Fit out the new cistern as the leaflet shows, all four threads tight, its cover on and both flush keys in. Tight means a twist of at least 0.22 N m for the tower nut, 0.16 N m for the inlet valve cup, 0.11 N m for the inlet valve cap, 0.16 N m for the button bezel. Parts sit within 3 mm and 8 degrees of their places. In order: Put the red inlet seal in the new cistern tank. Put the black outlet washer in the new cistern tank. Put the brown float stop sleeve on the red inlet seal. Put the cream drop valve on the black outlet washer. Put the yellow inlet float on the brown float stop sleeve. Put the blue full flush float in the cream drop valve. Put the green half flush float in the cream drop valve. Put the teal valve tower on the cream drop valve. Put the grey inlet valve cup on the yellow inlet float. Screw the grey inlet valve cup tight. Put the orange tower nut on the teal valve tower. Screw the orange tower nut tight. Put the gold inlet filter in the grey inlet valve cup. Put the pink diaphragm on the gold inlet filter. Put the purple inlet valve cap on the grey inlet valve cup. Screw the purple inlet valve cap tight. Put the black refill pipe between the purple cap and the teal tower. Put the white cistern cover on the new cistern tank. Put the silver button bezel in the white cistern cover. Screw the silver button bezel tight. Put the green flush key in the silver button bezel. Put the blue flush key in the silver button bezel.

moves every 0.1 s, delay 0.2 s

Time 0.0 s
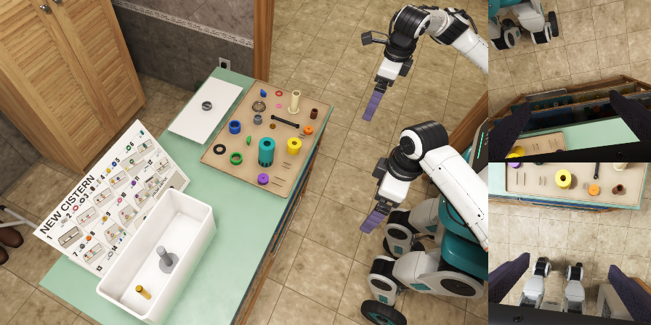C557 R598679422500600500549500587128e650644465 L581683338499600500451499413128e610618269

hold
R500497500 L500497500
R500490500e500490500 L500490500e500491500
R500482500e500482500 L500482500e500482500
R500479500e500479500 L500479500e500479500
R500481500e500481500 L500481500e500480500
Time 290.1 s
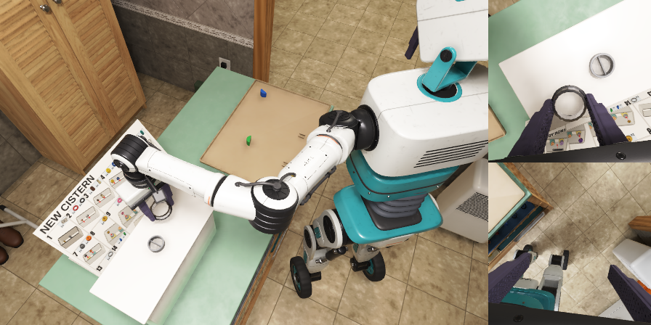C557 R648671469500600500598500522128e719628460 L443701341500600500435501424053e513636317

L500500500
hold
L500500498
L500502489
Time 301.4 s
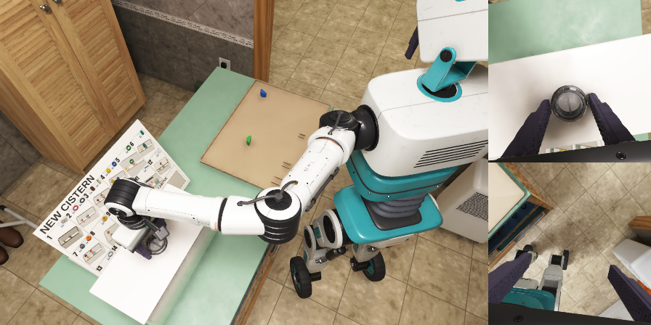C557 R648671469500600500598500522128e719628460 L442711324500600500453500412063e516641313

L500500500500500500460
L500500500500500500490
L500500500500500500490
L500500500500512500490
L500500500500534500500
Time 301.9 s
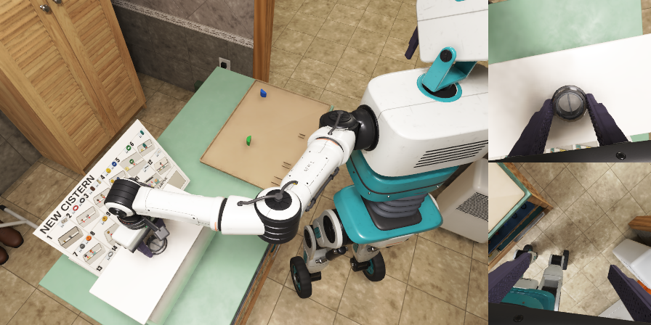C557 R648671469500600500598500522128e719628460 L442711324500600500453500412053e516641313

L500500500500549500500e500508498
L500500500500552500500
L500500500500553500500
L500500500500553500500e500506499
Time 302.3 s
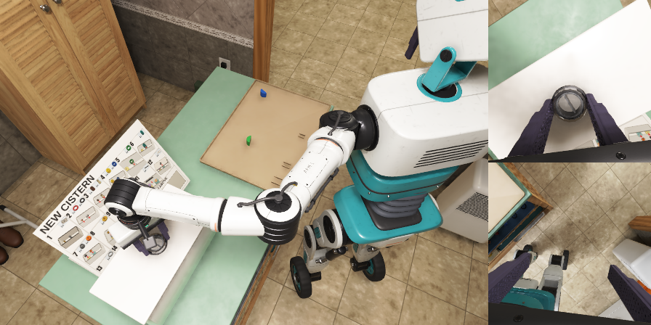C557 R648671469500600500598500522128e719628460 L442711324500600500409500458053e516643313

L500500500500553500500
L500500500501553500500
L500500500501553500500e500506499
L500500500500553500500
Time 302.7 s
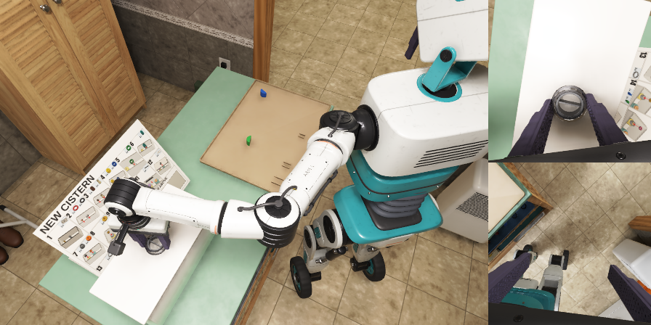C557 R648671469500600500598500522128e719628460 L442711324500600500404500529053e516645312

L500500500500553501500
L500500500501553501500e502505498
L500500500501553500500
L500500500501553500500
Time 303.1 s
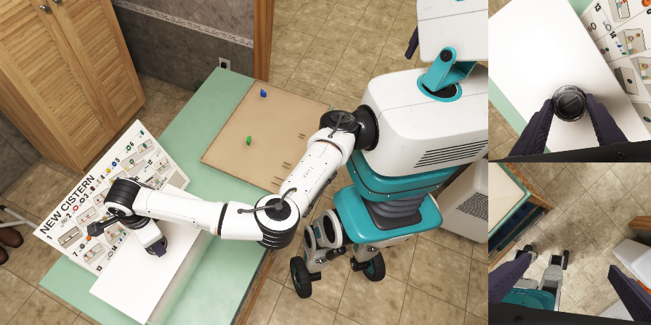C557 R648671469500600500598500522128e719628460 L442711324500600500455500589053e516647312

L500500500501553500500e501506499
L500500500501553500500
L500500500501553500500
L500500500501553500500
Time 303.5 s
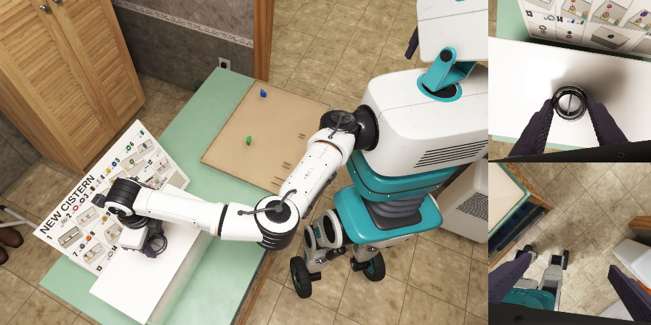C557 R648671469500600500598500522128e719628460 L442711324500600500535500594053e516648312

L500500500501553500500e501506499
L500500500501552500500
L500500500501552500500
L500500500501553500500
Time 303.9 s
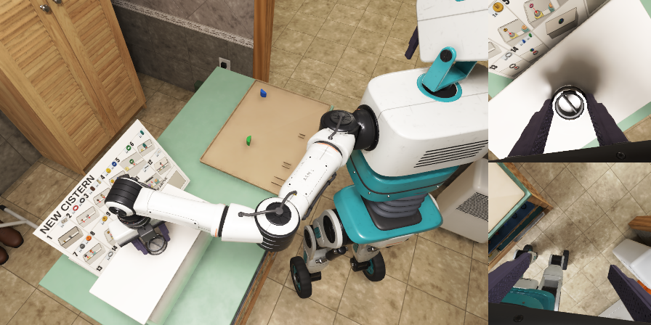C557 R648671469500600500598500522128e719628460 L442711324500600500596501529053e516650312

L500500500500553500500e499504500
L500500500500553500500
L500500500500553500500
L500500500500553500500e500503500
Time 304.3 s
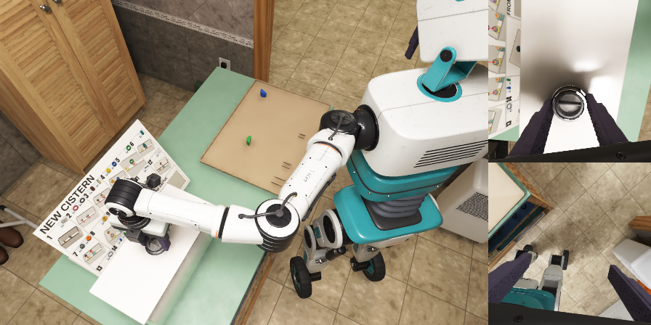C557 R648671469500600500598500522128e719628460 L442711324500600500591500459053e516651312

L500500500500553500500
L500500500500553500500
L500500500500541500500
L500500500500519500500
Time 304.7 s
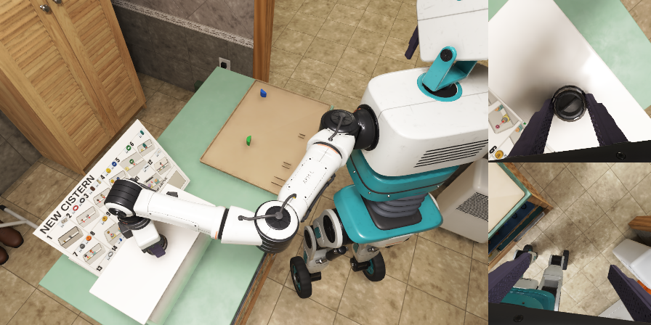C557 R648671469500600500598500522128e719628460 L442711324500600500533500406053e516651312

L500500500500505500500
hold
hold
L500500500500500500514
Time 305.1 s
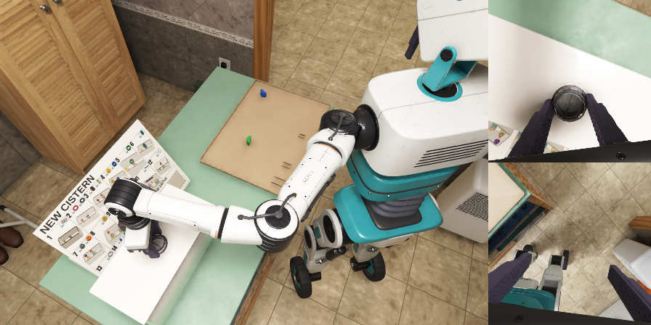C557 R648671469500600500598500522128e719628460 L442711324500600500506500400053e516651312

L500500500500500500510
hold
hold
L500500500500487500500e500503500
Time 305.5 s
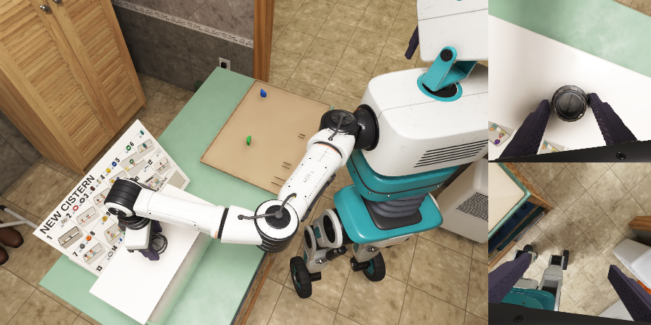C557 R648671469500600500598500522128e719628460 L442711324500600500506500400067e516651312

L500500500500466500500
L500500500500452500500
L500500500500447500500e499500500
L500500500500447500500
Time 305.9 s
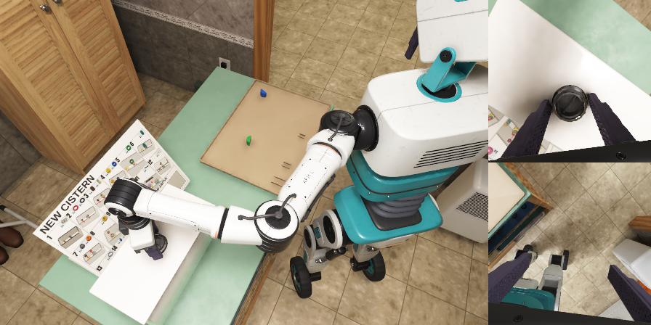C557 R648671469500600500598500522128e719628460 L442711324500600500548500412063e516651312

L500500500500447500500
L500500500500447500500e500499500
L500500500500447500500
L500500500500447500500
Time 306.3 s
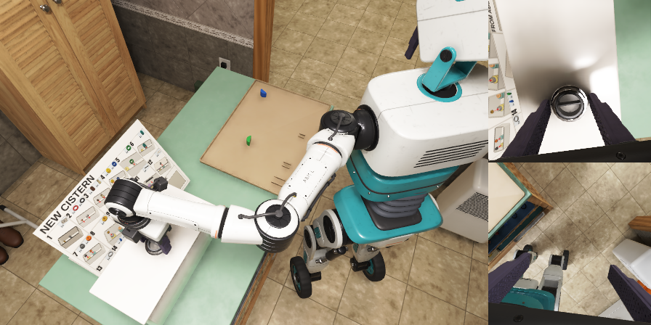C557 R648671469500600500598500522128e719628460 L442711324500600500597500476063e516650312

L500500500500447500500e500499500
L500500500500447500500
L499500500500447500500
L500500500500447500500e500499500
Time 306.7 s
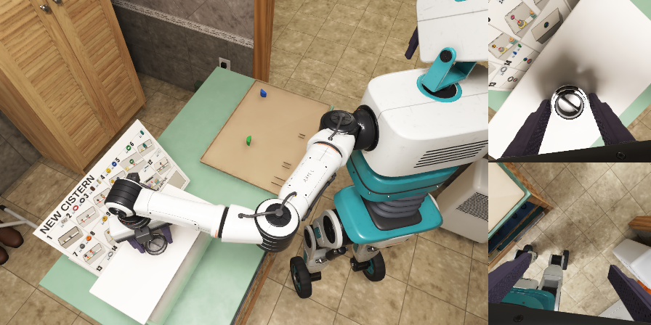C557 R648671469500600500598500522128e719628460 L442711324500600500584500555063e516649312

L500500500500448500500
L500500500500448500500
L500500500500447500500e500498500
L500500500500447500500
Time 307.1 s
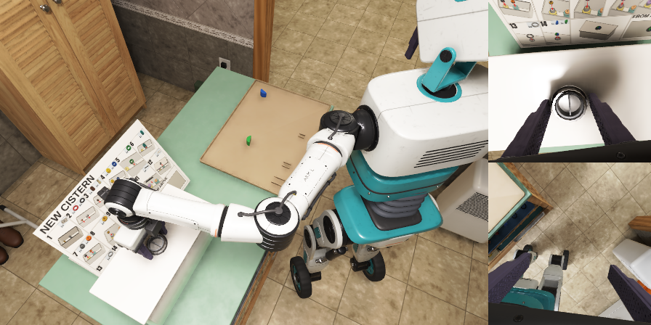C557 R648671469500600500598500522128e719628460 L442711324500600500518500598063e516648312

L500500500500447500500
L500500500500447500500e501497500
L500500500500447500500
L500500500500447500500
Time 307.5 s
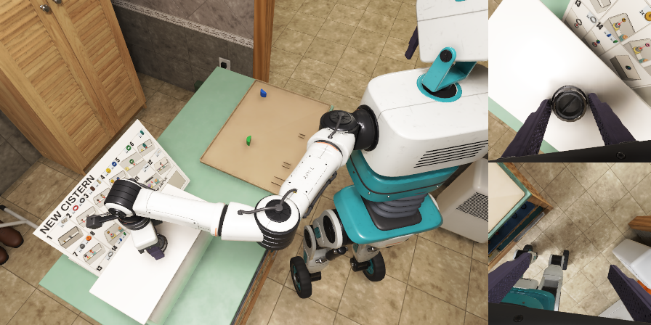C557 R648671469500600500598500522128e719628460 L442711324500600500440500580063e516647312

L500500500500447499500e500497501
L500499500500447499500
L500500500500447500500
L500500500500447500500e501497500
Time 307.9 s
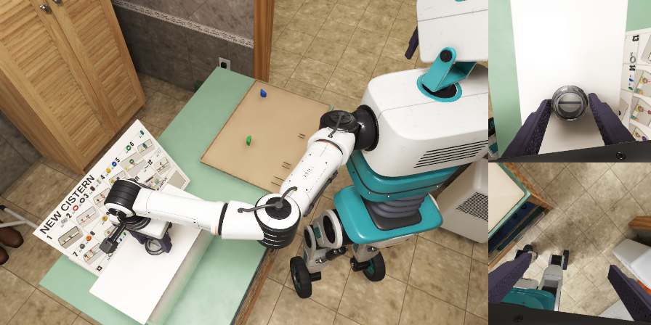C557 R648671469500600500598500522128e719628460 L442711324500600501401500511063e516645312

L500500500500447500500
L500500500500447500500
L500500500500447499500e501496501
L500500500500460499500
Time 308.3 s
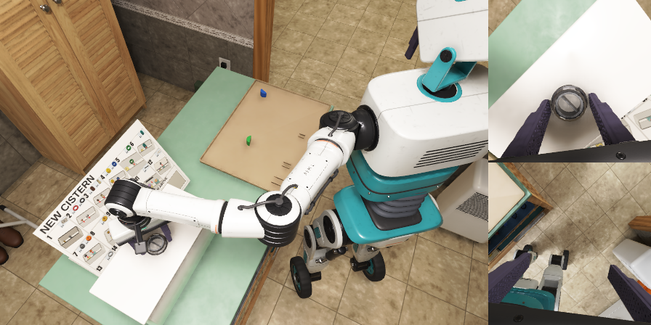C557 R648671469500600500598500522128e719628460 L442711324499600500424500435063e517642313

L500500500500482500500
L500500500500496500500
hold
L500500500500500500500
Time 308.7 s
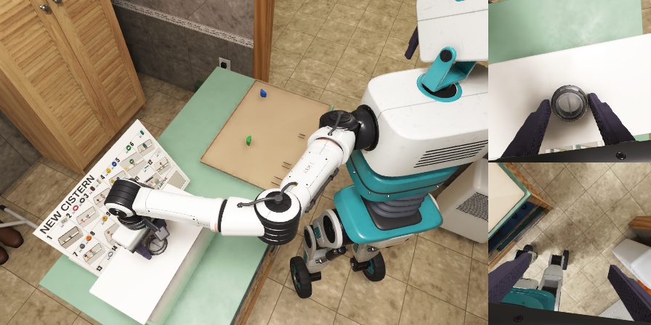C557 R648671469500600500598500522128e719628460 L442711324500600500453500412063e516642313

hold
hold
L500500500500500500460
L500500500500500500460
L500500500500500500460
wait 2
L500500500500500500490
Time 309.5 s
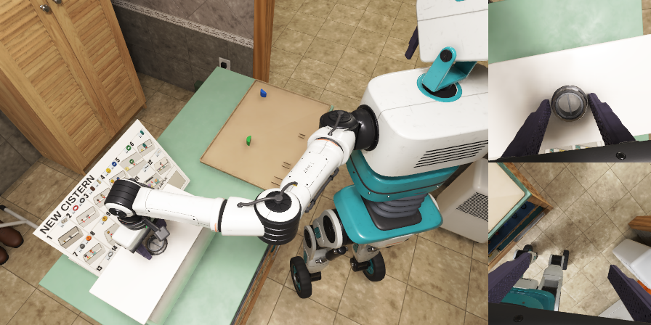C557 R648671469500600500598500522128e719628460 L442711324500600500453500412054e516642313

L500500500500512500490
L500500500500534500490
L500500500500549500500e499506499
L500500500500553500500
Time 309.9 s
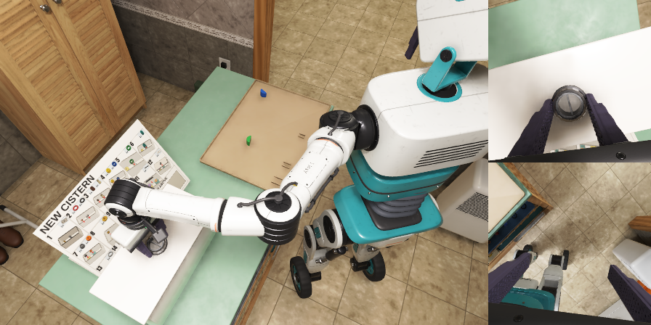C557 R648671469500600500598500522128e719628460 L442711324500600500426500433053e516642313

L500500500500553500500
L500500500500553500500e500506499
L500500500501553500500
L500500500501553500500
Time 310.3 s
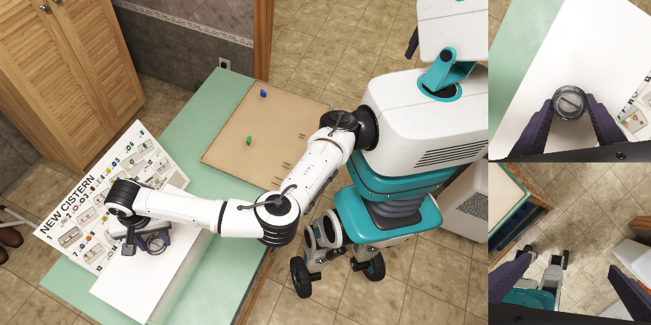C557 R648671469500600500598500522128e719628460 L442711324500600500400500498053e516644312

L500500500500553501500e501506498
L500500500500553501500
L500500500501553500500
L500500500501553500500e501506499
